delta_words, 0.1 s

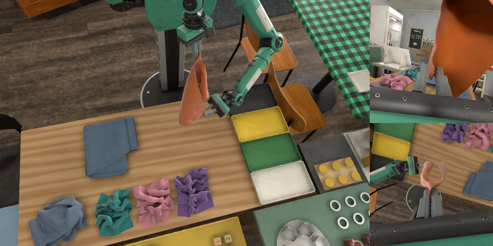R 65 697 577, 13 98 -16, -77 0 -63, 2. L 127 1072 538, -80 -26 -54, -56 0 83, 16. Base. Camera 1293, 3 91 41, 100 -3 0

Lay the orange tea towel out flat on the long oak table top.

R right 0 open 1 L down 1 tipaway 0 close 3 B500500500
